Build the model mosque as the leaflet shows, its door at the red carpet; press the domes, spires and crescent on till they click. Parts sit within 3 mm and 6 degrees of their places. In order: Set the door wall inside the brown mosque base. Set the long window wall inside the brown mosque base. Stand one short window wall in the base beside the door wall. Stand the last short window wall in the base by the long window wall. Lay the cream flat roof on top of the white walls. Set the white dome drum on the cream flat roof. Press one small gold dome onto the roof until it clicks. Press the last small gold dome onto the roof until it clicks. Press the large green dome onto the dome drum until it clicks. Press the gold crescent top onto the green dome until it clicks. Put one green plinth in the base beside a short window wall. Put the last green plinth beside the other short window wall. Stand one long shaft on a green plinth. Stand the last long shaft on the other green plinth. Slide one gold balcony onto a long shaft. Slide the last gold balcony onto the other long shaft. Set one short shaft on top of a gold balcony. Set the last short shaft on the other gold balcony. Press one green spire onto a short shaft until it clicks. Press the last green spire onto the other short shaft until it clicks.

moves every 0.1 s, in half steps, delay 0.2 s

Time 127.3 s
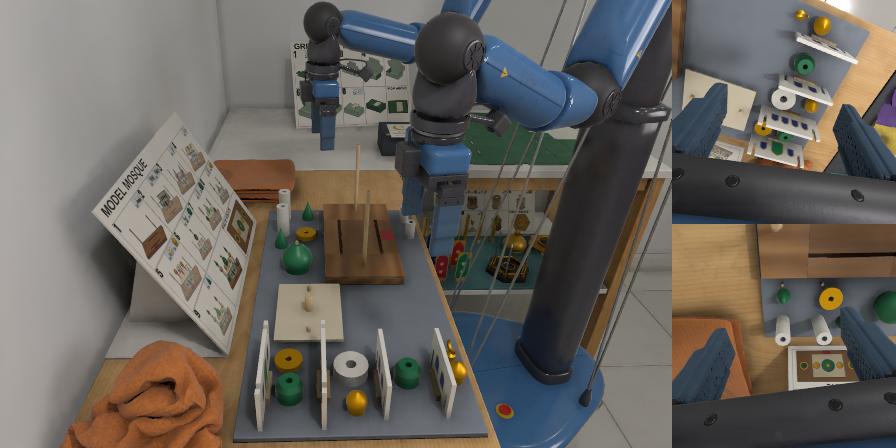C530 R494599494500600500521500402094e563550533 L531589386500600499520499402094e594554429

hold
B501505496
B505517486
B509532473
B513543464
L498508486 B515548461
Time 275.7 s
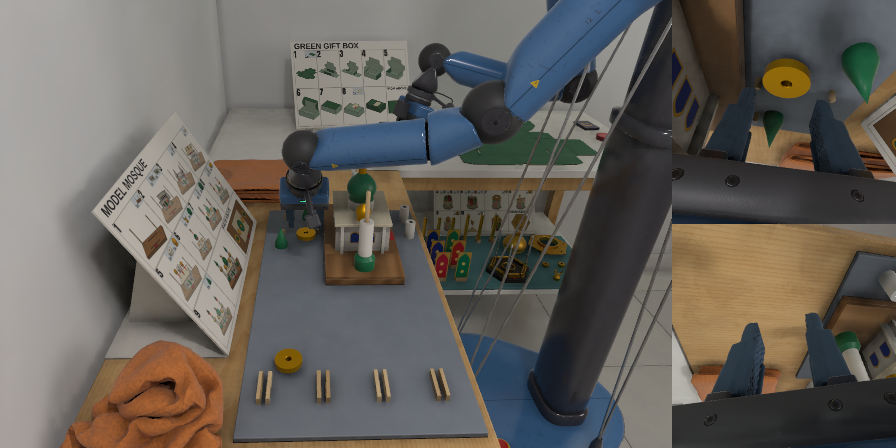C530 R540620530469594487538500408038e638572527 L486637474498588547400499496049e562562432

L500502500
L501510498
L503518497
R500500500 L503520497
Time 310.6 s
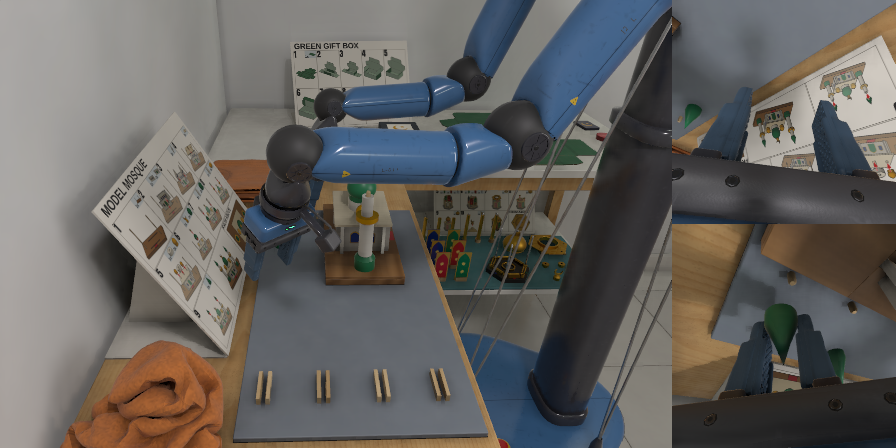C530 R484633491474594477567500426025e577572524 L474620409477594525426500433055e565564412

R554408503501508498500
R565414503500510500500
R568418504500512500500
R568420506501514498500
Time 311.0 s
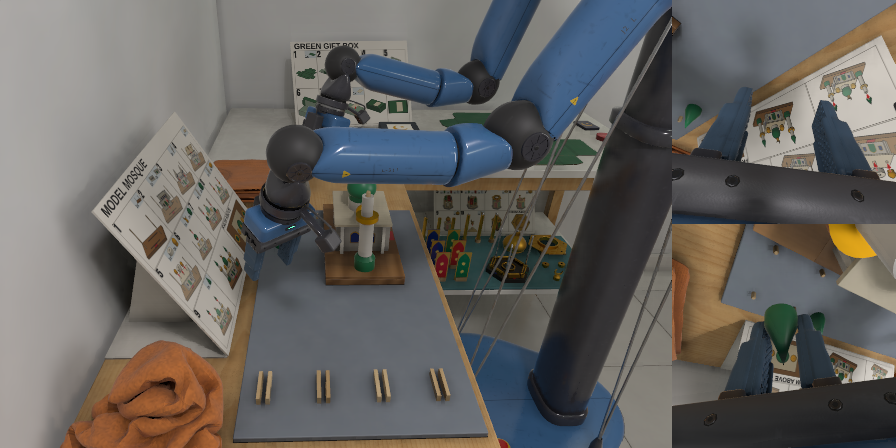C530 R494609492473594479562501422025e586574525 L474620409477594525426500433055e565564412

R564428505501512498500
R556440504501510498500
R539464503
R521488501500504500500
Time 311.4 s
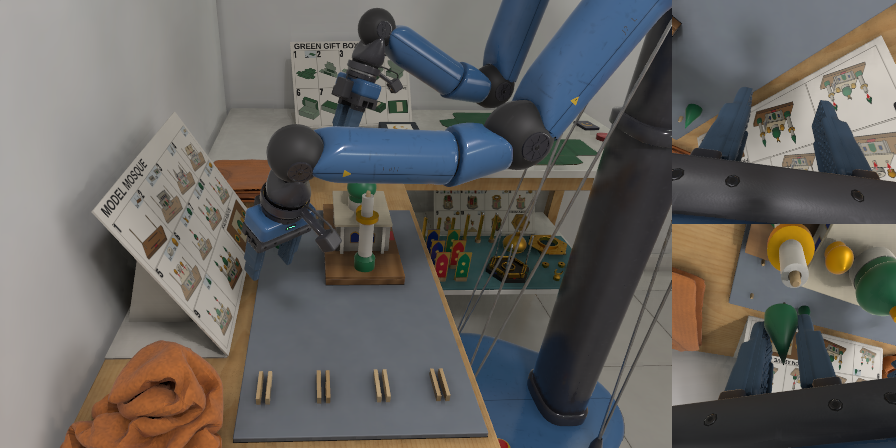C530 R508593493471594482555501416025e593576526 L474620409477594525426500433055e565564412

R509508499
R504518499
R502514501
R500506500
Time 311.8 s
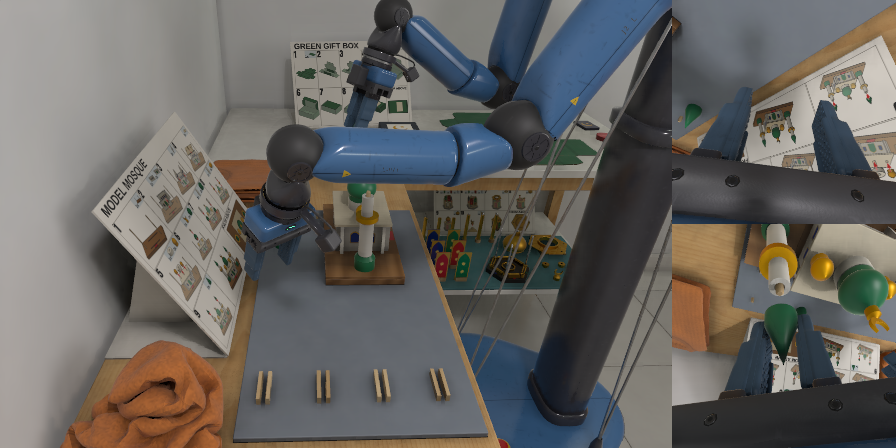C530 R511594493471594483553501415025e595577527 L474620409477594525426500433055e565564412

hold
hold
R500514500498500499500
R498530499
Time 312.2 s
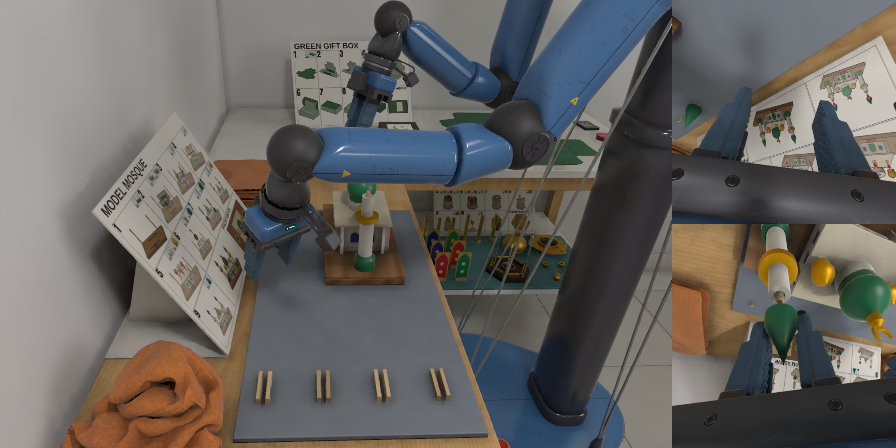C530 R511595493471594483553501415025e596577527 L474620409477594525426500433055e565564412

R500530500
R500520500
R500516500
R500514500
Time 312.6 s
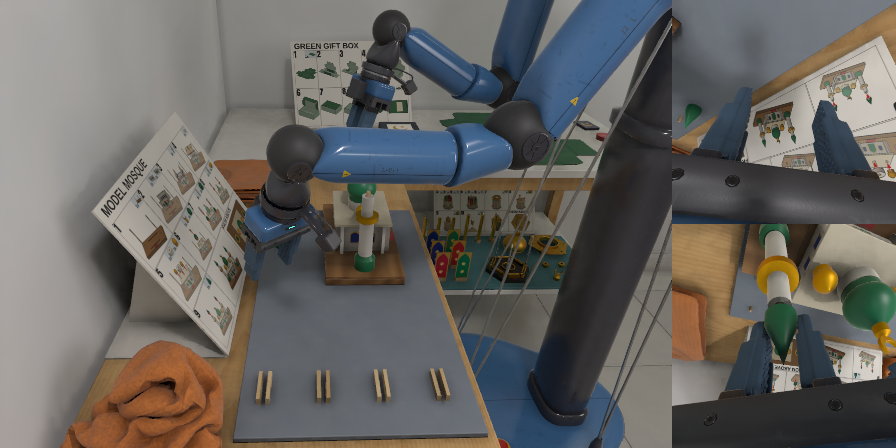C530 R511601493471594482553500415025e598577528 L474620409477594525426500433055e565564412

R502508501
hold
hold
R500506500500500500509
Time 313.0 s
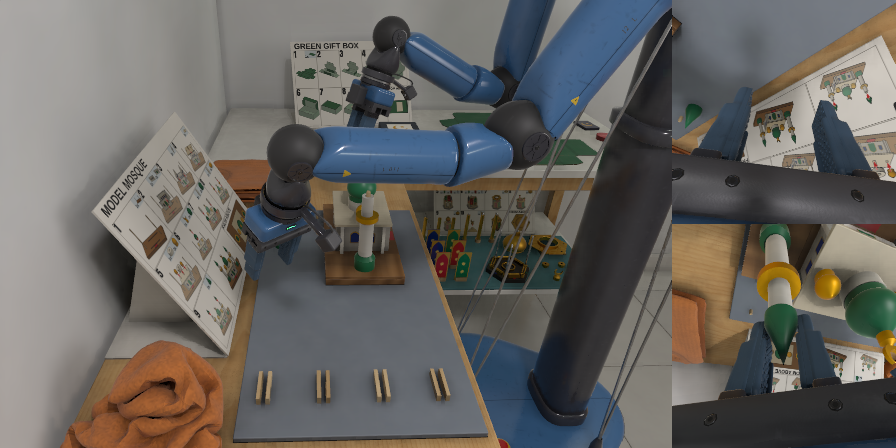C530 R511602493471594482553501415025e599577528 L474620409477594525426500433055e565564412

R500504500
R500502500
R500500500
R500494500
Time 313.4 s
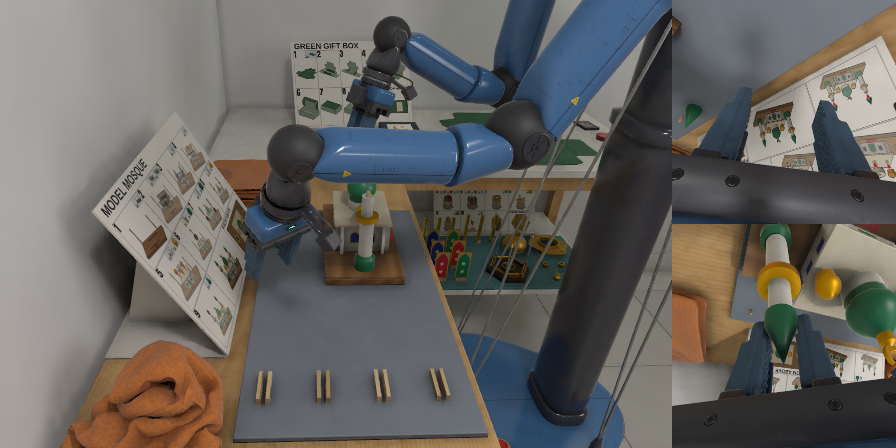C530 R511602493470594482553501415025e599577528 L474620409477594525426500433055e565564412

R500490500498500499509
R500490500498500499509
R500492500500500500509
hold
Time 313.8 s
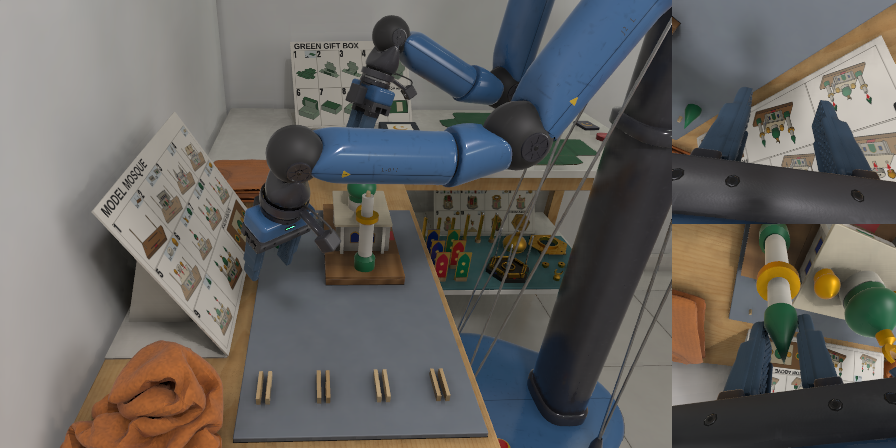C530 R511601493471594482553500415026e598577528 L474620409477594525426500433055e565564412

hold
R500502500
R500506500
hold
hold
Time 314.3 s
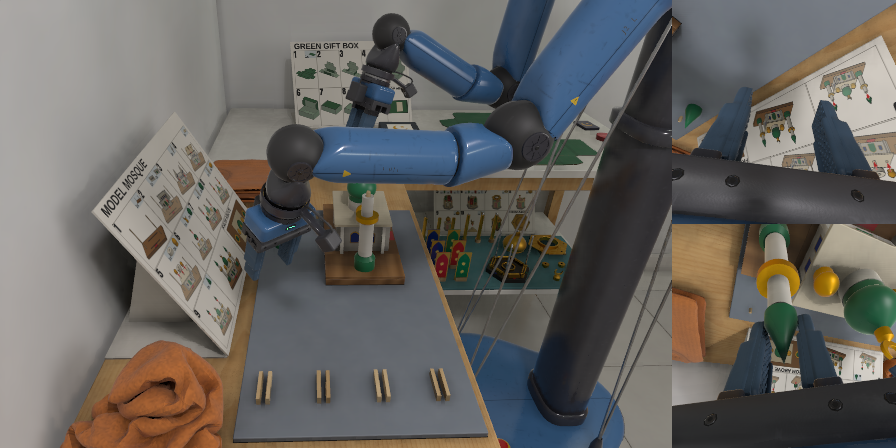C530 R511601493471594482553500415026e598577528 L474620409477594525426500433055e565564412

hold
R500500500500500500490
hold
hold
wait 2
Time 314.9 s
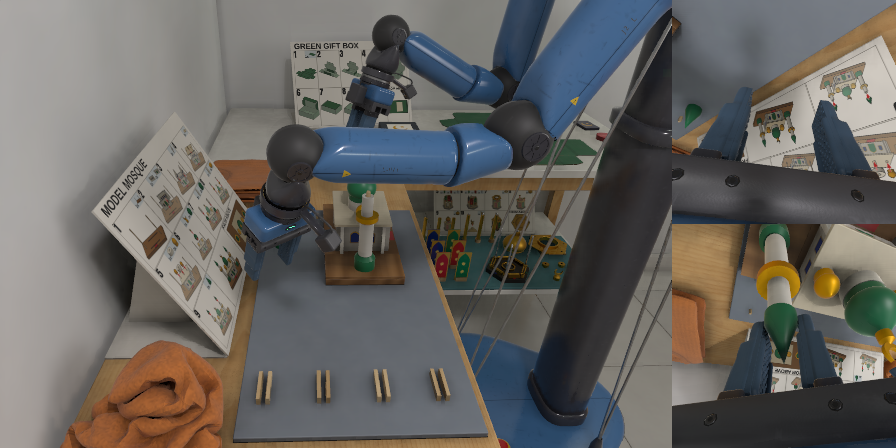C530 R511601493471594482553500415026e598577528 L474620409477594525426500433055e565564412

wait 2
R500496500
R500490500
R500480500
R502474501497500501500
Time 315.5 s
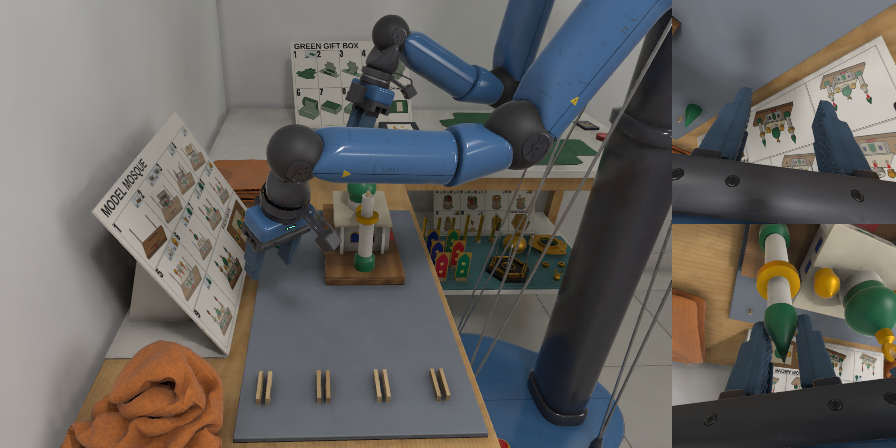C530 R511600493471594482553500415025e598577528 L474620409477594525426500433055e565564412

R502472501
R502474501
R500484500
hold
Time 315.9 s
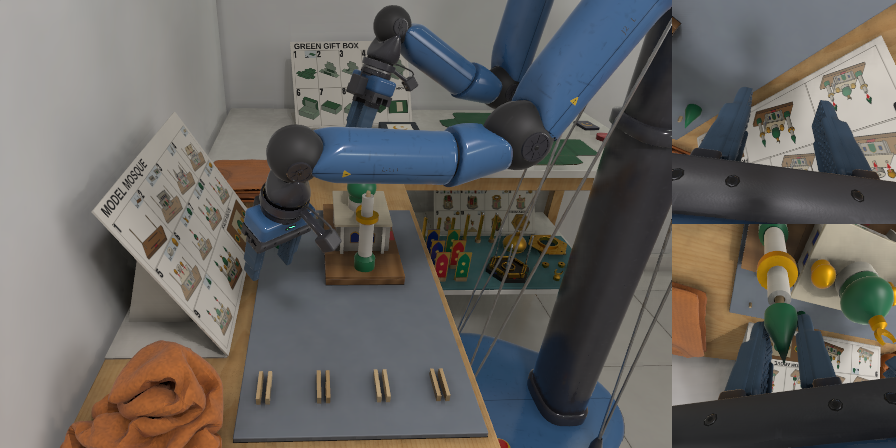C530 R511594493470594481553499415025e596577527 L474620409477594525426500433055e565564412

hold
hold
R501516498
R501532498
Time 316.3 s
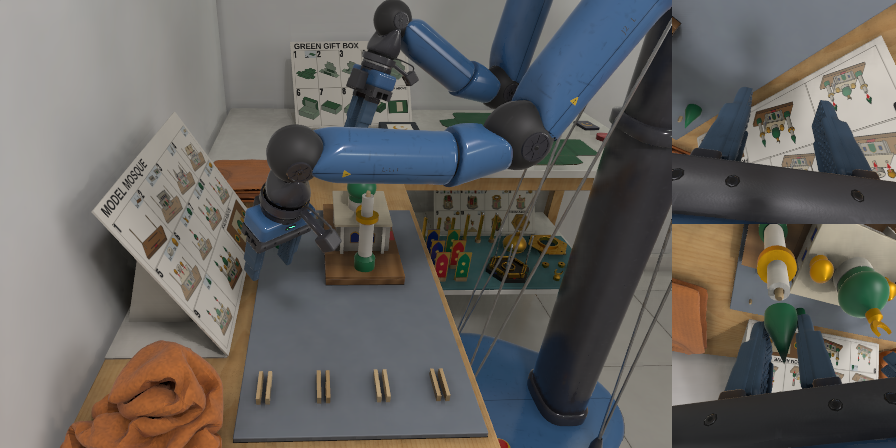C530 R511594493471594481553499415025e596577527 L474620409477594525426500433055e565564412

R502532501
R502522501499500502500
R500518500
R500516500
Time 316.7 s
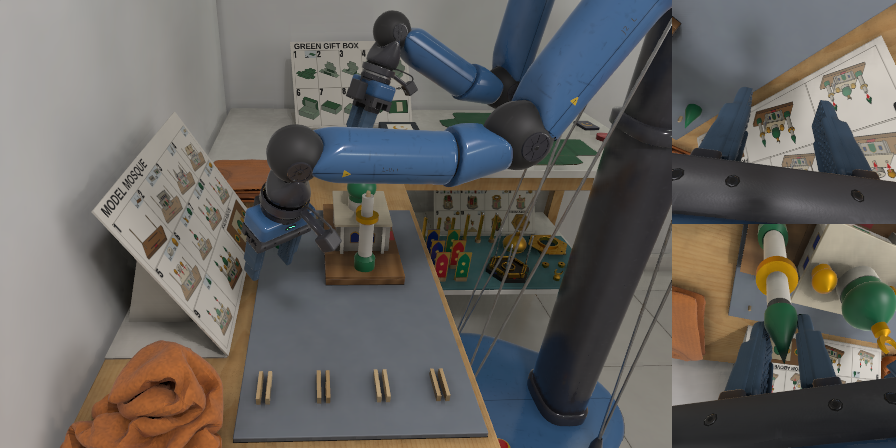C530 R511601493470593481553500415025e599577528 L474620409477594525426500433055e565564412

R500510500
hold
hold
R500506500499500497509
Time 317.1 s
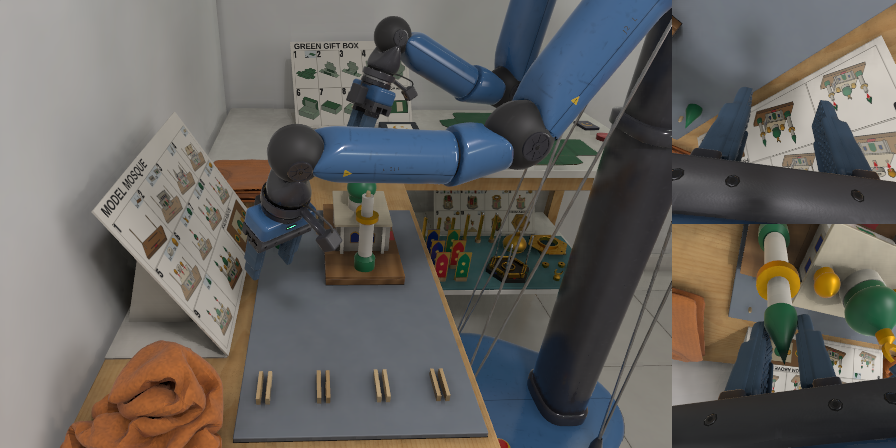C530 R511601493470593481553500415025e599577528 L474620409477594525426499433055e565564412

hold
R500502500
R500500500500500500509
R500496500500500500509
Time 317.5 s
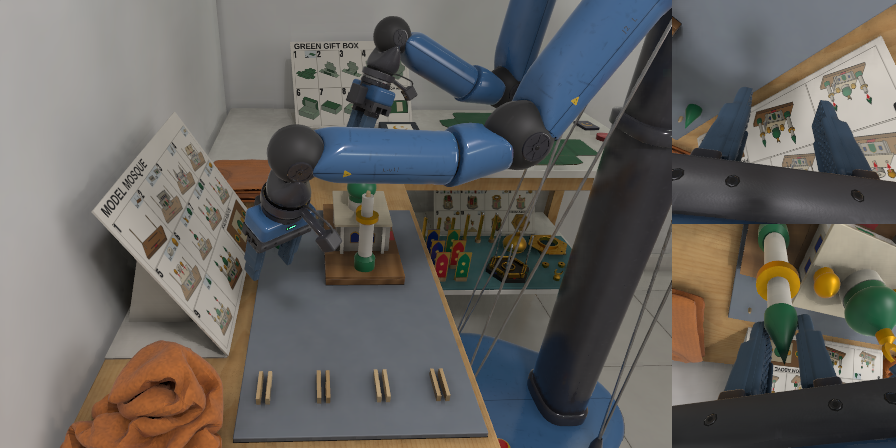C530 R511602493470593480553499415025e599577528 L474620409477594525426500433055e565564412

R500492500500500500509
hold
R500492500500500500509
hold
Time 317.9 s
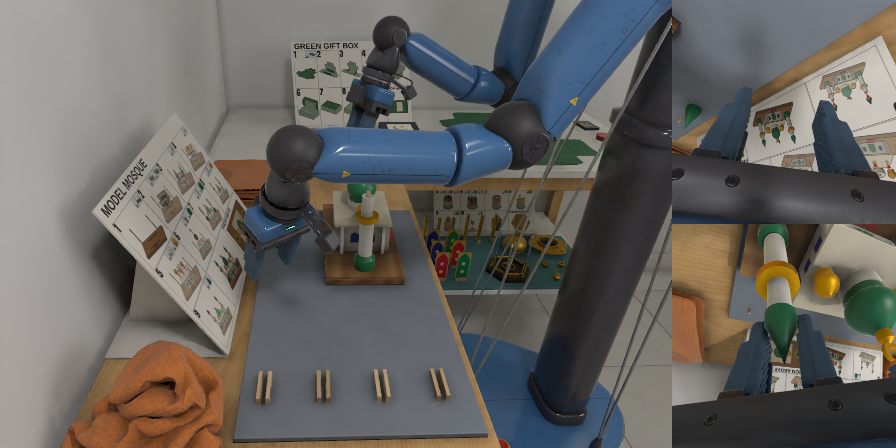C530 R511601493470594481553499415026e599577528 L474620409477594525426500433055e565564412

R500494500499500502509
hold
R502498501500500500500
R502498501500500500515 L501500503500500500490
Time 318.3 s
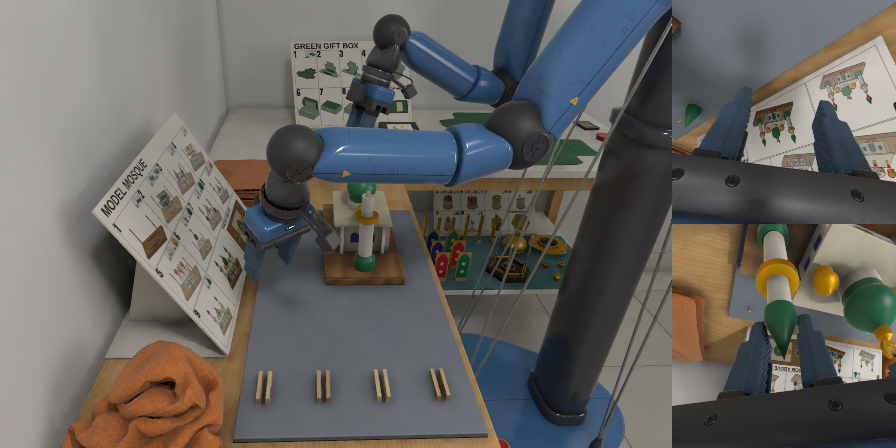C530 R511601493470593480553499415026e599577528 L474620409477594525426500433055e565564412

R502498501500500500513 L501502517
R502498501 L499506535
R507486504 L498512563
R511468510 L498516586
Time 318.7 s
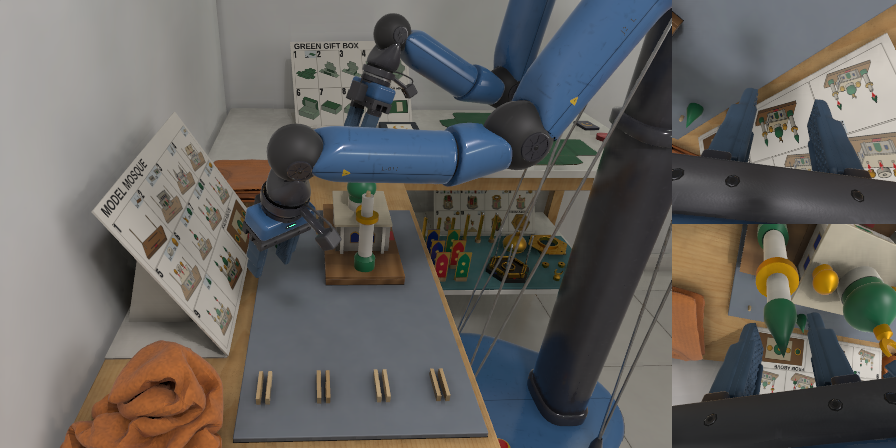C530 R511600493470593480553499415041e599577528 L474621414477594525426500433045e566565414

R517452525501500498500 L497516596
R519446538 L497516598
R515460543 L498518599
R509480543501500498500 L499520597
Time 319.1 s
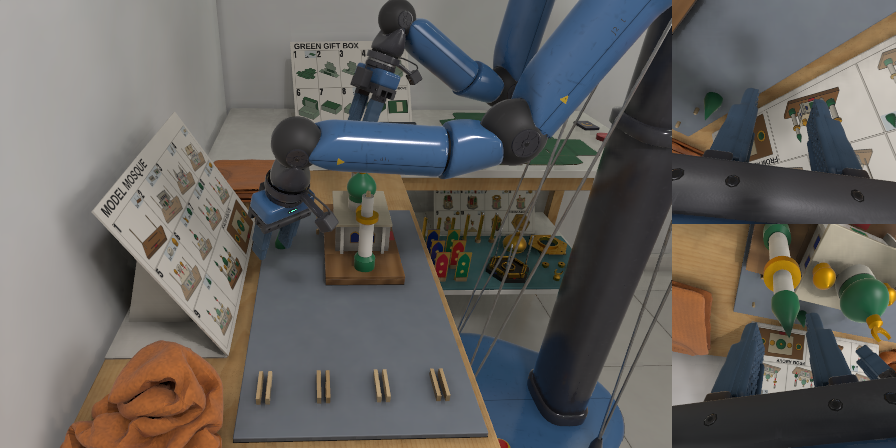C530 R514591498470593480553499415039e598577528 L473625433477594525426500433045e566565421

R506494544 L497520596
R506504551503500497500 L495518595
R509520566504500493500 L497516585
R510534582507500492500 L497512571
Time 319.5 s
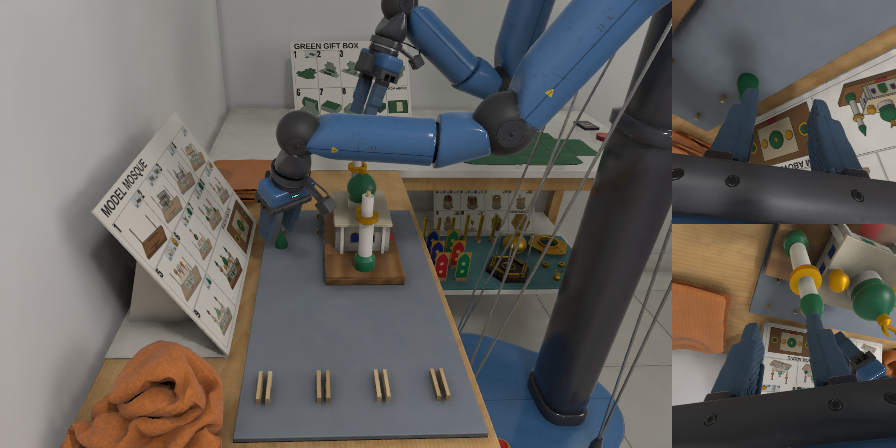C530 R516589510472594482553499416039e599577530 L472630457477594525426500433045e565564429

R509538579506500494500 L498506550
R509538566506500494500 L501504530
R508528545
R504518525503502497500
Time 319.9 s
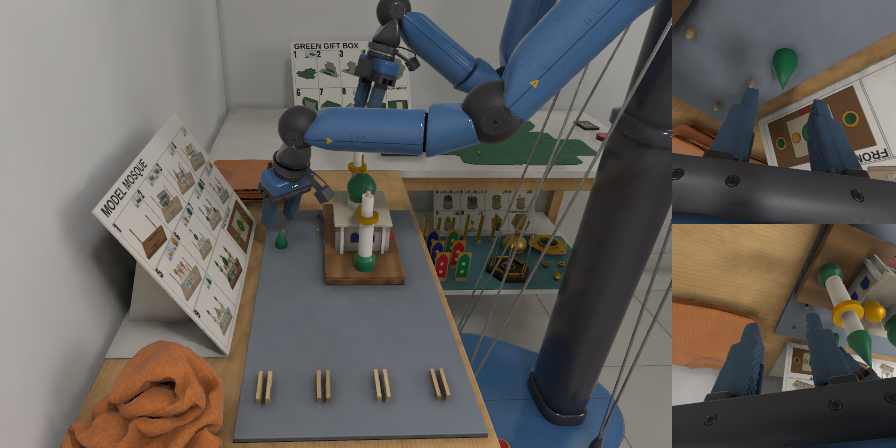C530 R518597526478596485554499416039e602577531 L472631466477594525426499433045e563562434

R501508511
L500500500
hold
hold
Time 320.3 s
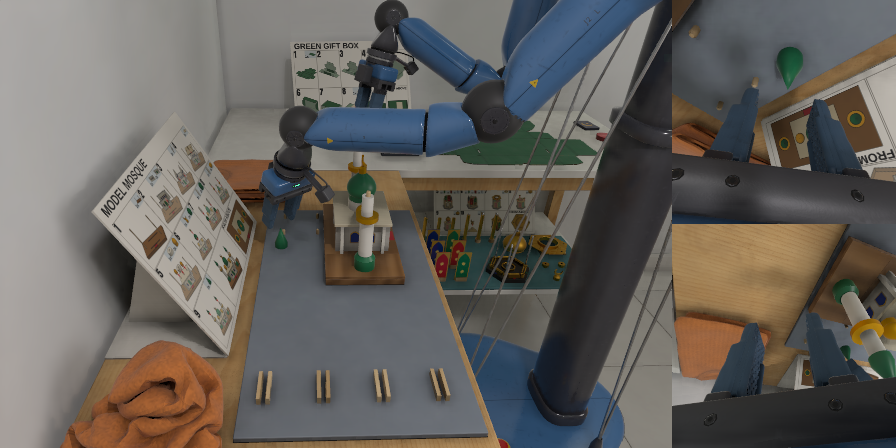C530 R518599528478597486553500415039e603577531 L472632466477594525426500433045e563562434

L500516500
L501534498
L501546498
L500550500
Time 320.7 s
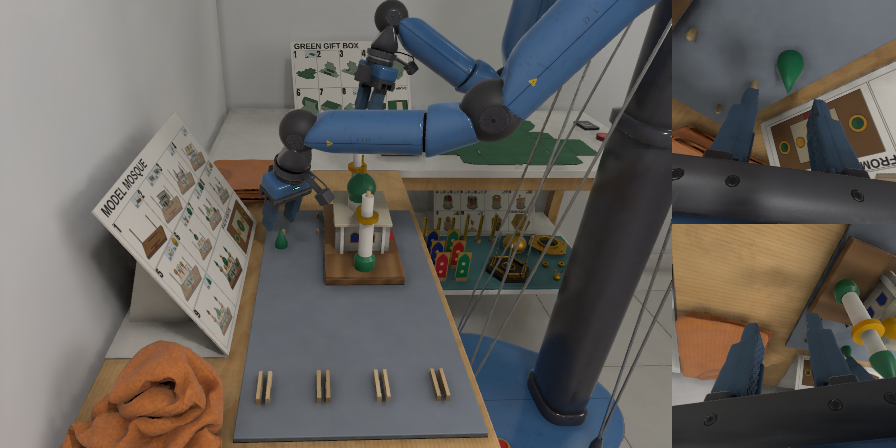C530 R518599528478597486553500415039e603577531 L472637466477594525426500433045e562562434

L500538500
L500520500499500502460
L500510500499500502460
L503506499500500500460
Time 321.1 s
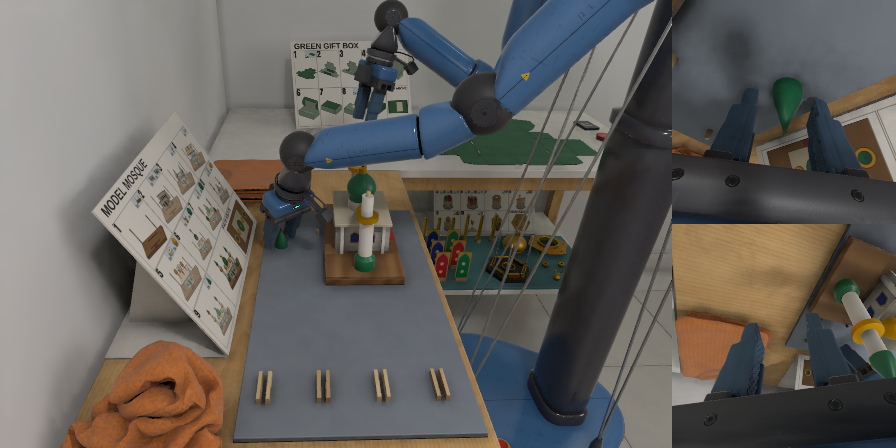C530 R518599528478597486553500415039e603577531 L472644466476594525426499433045e559559435

hold
hold
L500500500500500500467
hold
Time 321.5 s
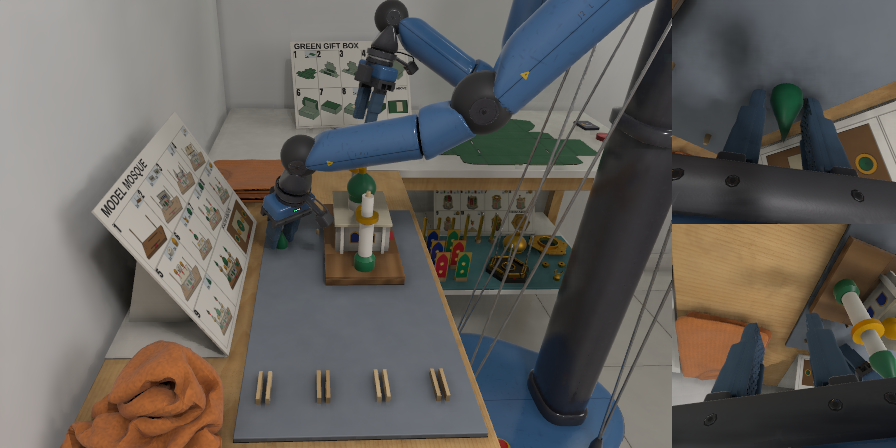C530 R518599528478597486553500415039e603577531 L472644466477594525426499433025e558559435

hold
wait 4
L500480500
L505458497498498499500
L526438486494490494500
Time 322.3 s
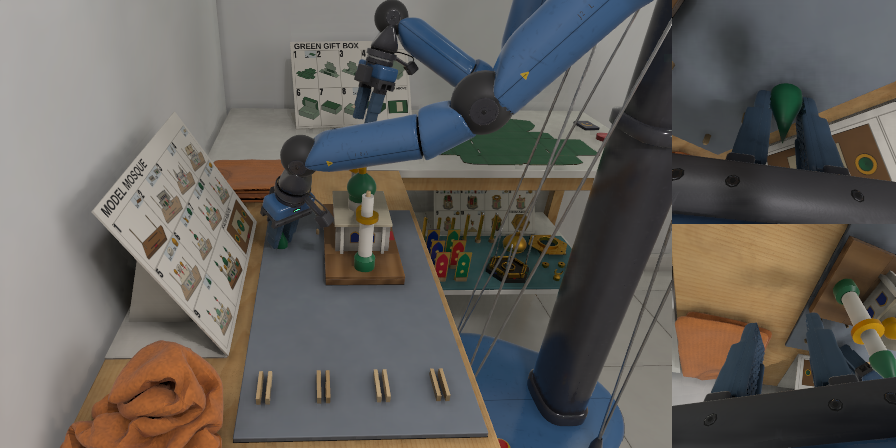C530 R518599528478597486553500415039e603577531 L472641466476594525426499433025e559560435

L546424471491482490500
L560420461487478487500
L567424459487474483500
L567428459491472484500
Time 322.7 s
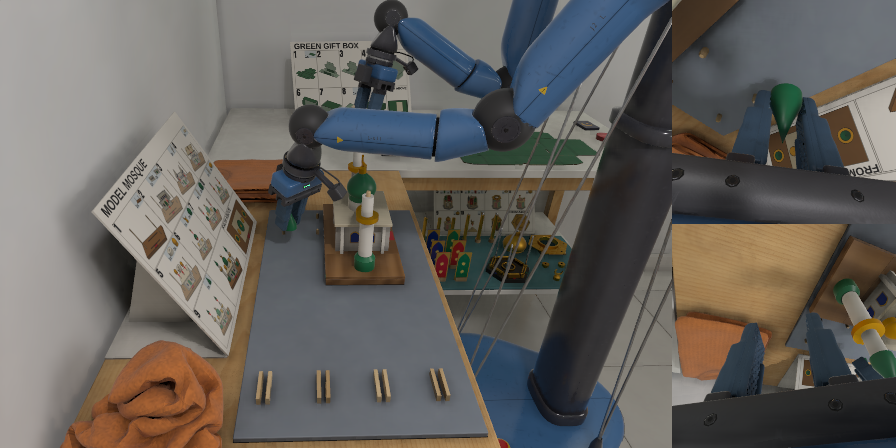C530 R518599528478597486553500415039e603577531 L481627460480597516434499425025e571567433

L567428459493472489500
L567426459497472497500
L566426461501472503500
L564426460506472508500
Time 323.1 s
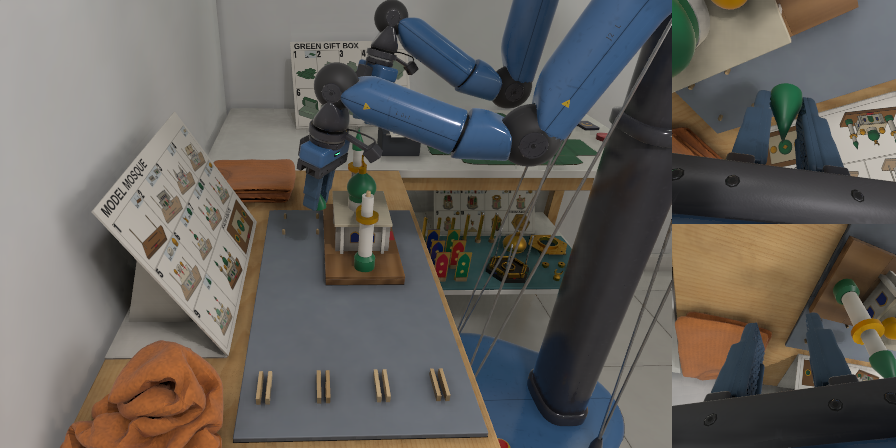C530 R518599528478597486553500415039e603577531 L495611452483598508451499413025e581572430

L561426462508474513500
L555432464505476516500
L546444469503478516500
L532468479505484510500
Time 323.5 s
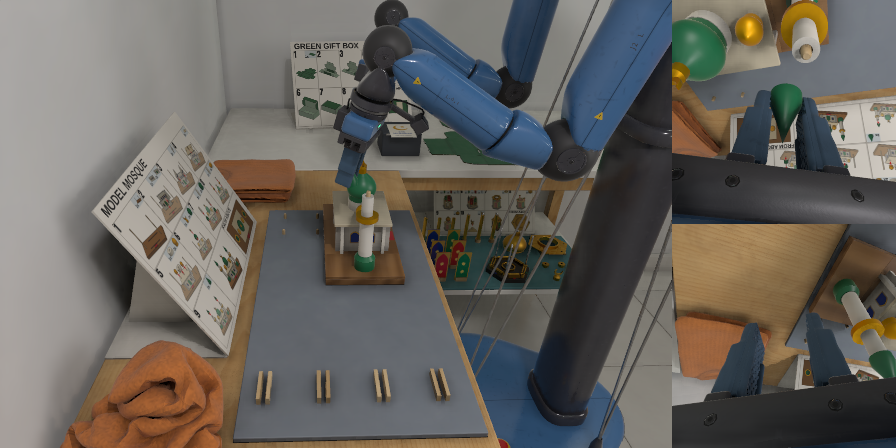C530 R518599528478597486553500415039e603577531 L510593442471595507471499404025e595576426

L519490487503490505500
L509510492
L503522497499498502500
L501518498
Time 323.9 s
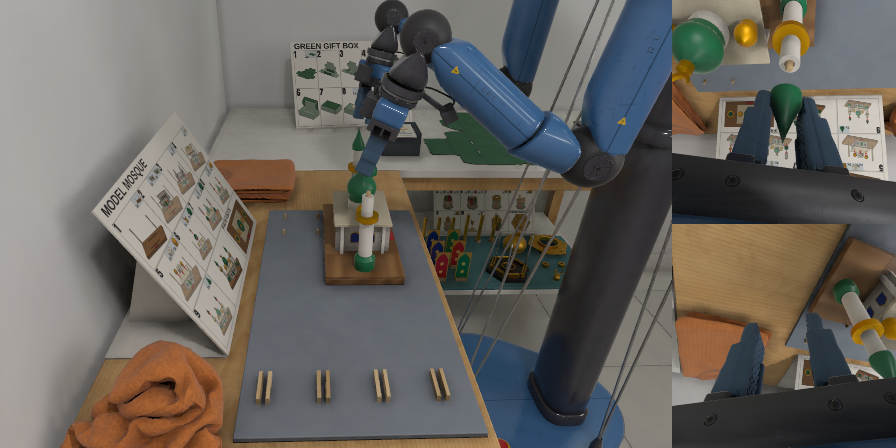C530 R518599528478597486553500415039e603577531 L514592440467594507477499403025e602577425

hold
hold
hold
L499516502
L499532502502502501500
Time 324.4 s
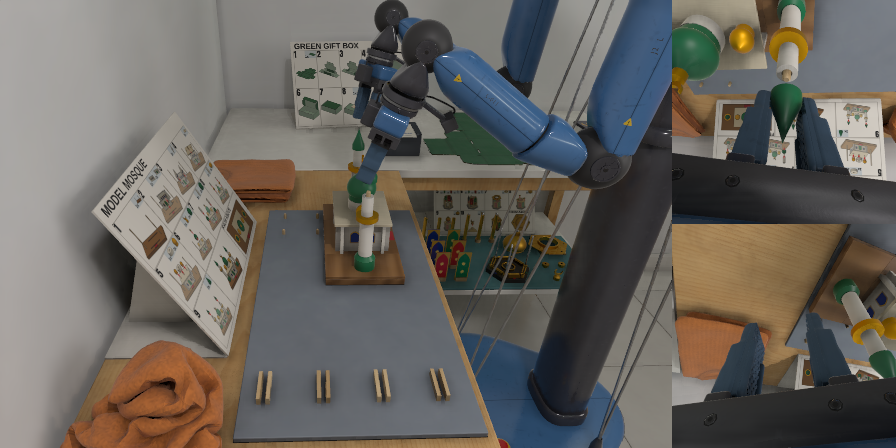C530 R518599528478597486553500415039e603577531 L514594440466594507478499402025e603577425

L502530501
L502520501500500500500
L500516500
L500516500
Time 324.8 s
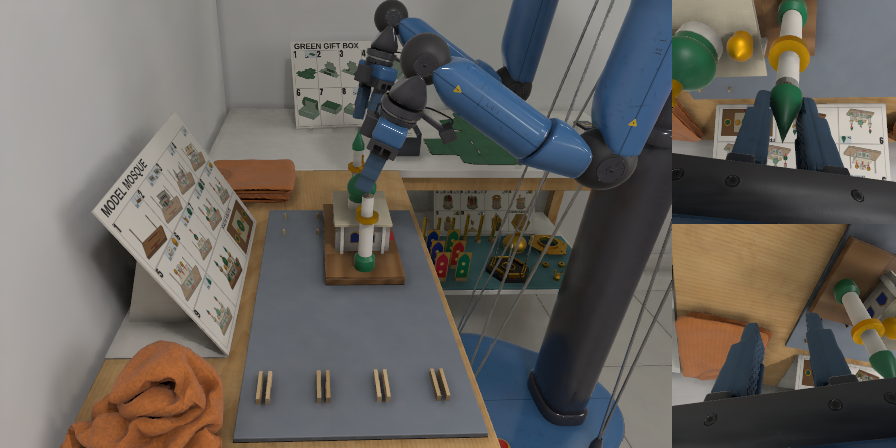C530 R518599528478597486553500415039e603577531 L514599440466594508477500403025e606577424

L500510500
hold
R500500500
hold
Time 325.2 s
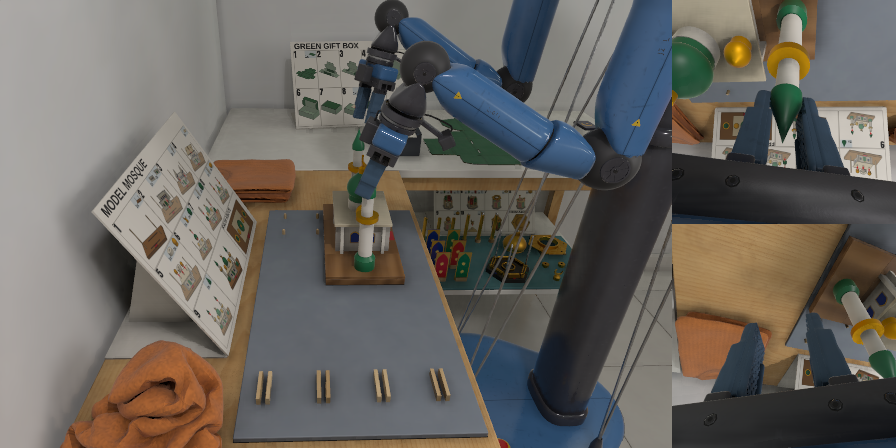C530 R518599528478597486553500415039e603577531 L514601440466594507477499403025e607577424

L502508501501500498509
L502506501
L500504500
L500502500
L500498500500500500509
L500494500500500500509
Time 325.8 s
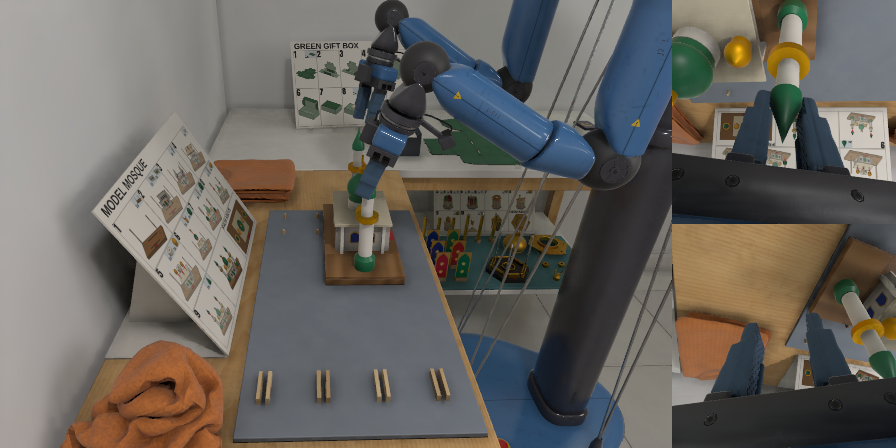C530 R518599528478597486553500415039e603577531 L514601440466594508477500403026e607577424

L500490500500500500509
L500488500500500500509
L500490500500500500509
L500494500499500502509
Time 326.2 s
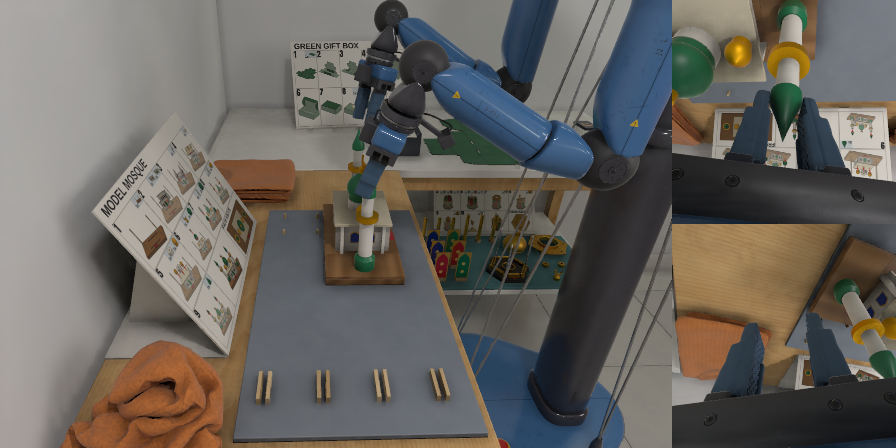C530 R518599528478597486553500415039e603577531 L514600440467594508477500403027e606577424

L500496500499500502509
hold
L500498500500500500515
L500498500500500500513
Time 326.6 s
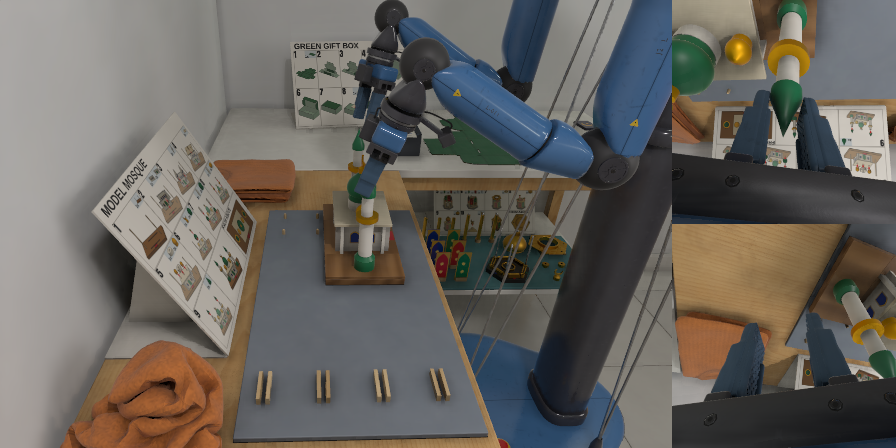C530 R518599528478597486553500415039e603577531 L514600440466594507477499403026e606577424

L502496501
L502480501
L501462498
L503446492
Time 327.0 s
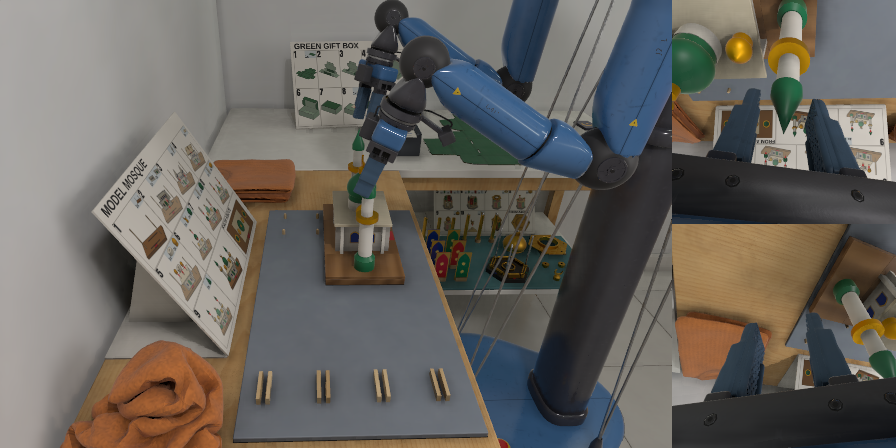C530 R518599528478597486553500415039e603577531 L514598440466594507477499403039e605577424

L504440482501500498500
L512468453499500496500
L520506422498500493500
L526530405499500491500
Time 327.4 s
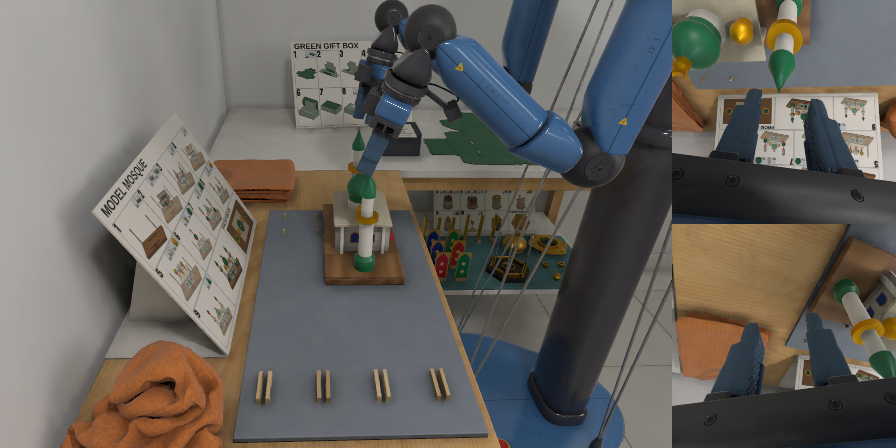C530 R518599529478597486553500415039e603577531 L515588435467594507477500403039e601577424

L527538401498500493500
L524536409498500493500
L522530423496498492500
L514524446
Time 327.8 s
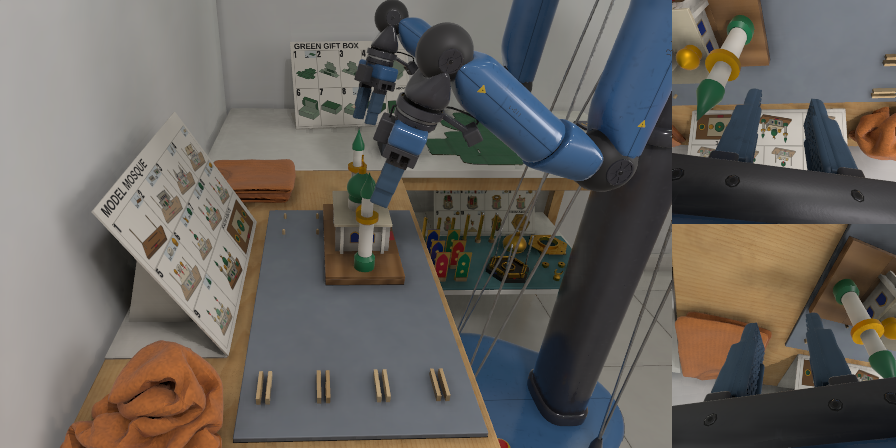C530 R518599528478597486553500415039e603577531 L521595412473596507477500403039e605577422

L509516467499500497500
hold
L501500496498500499500
hold
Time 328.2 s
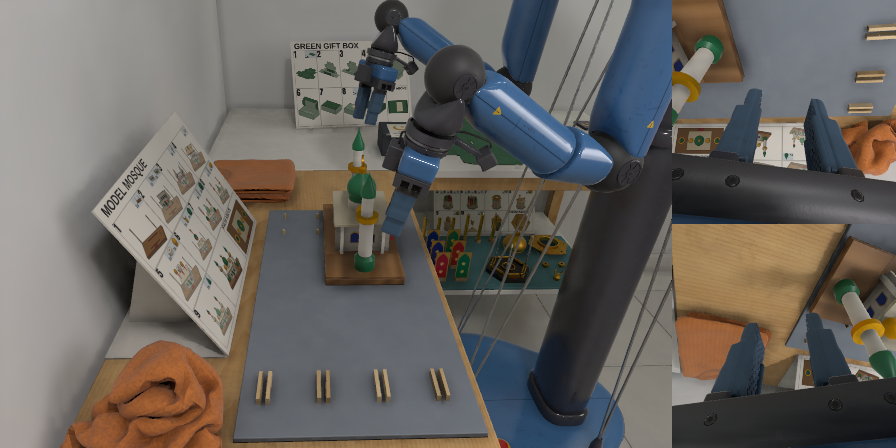C530 R518599528478597486553500415039e603577531 L523598406475597506477500403039e606577422

hold
hold
hold
hold
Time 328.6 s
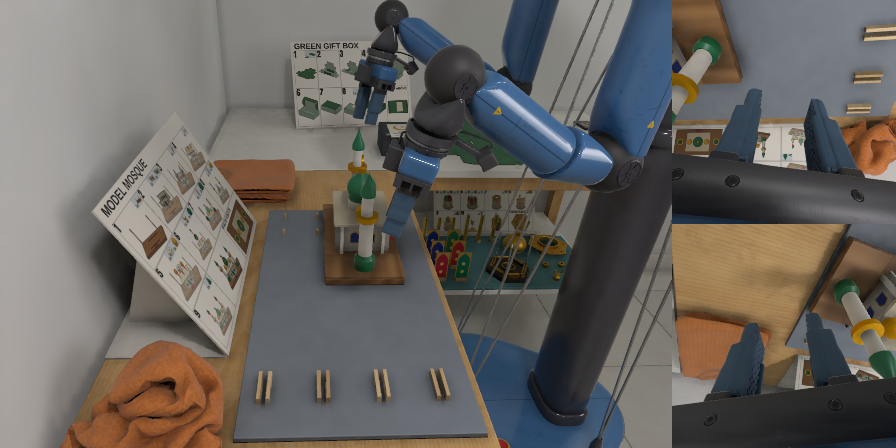C530 R518599528478597486553500415039e603577531 L523598406475597505477500403039e606577422

L500500500
hold
hold
hold
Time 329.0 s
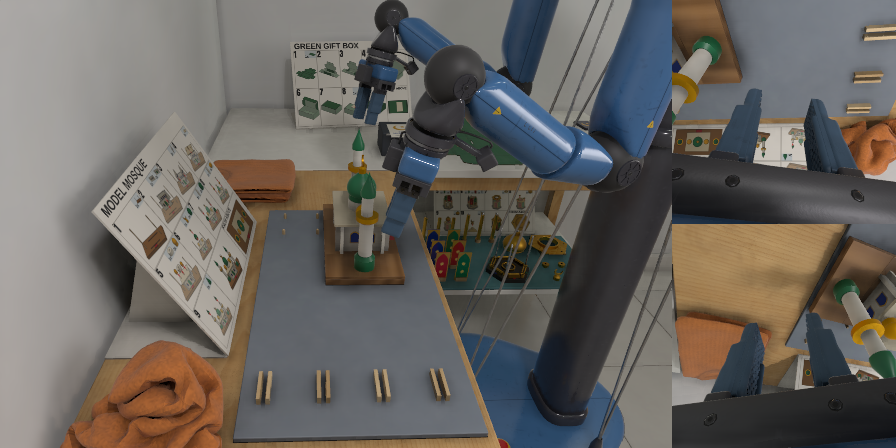C530 R518599528478597486553500415039e603577531 L522598406475597505477500403039e606577422

done
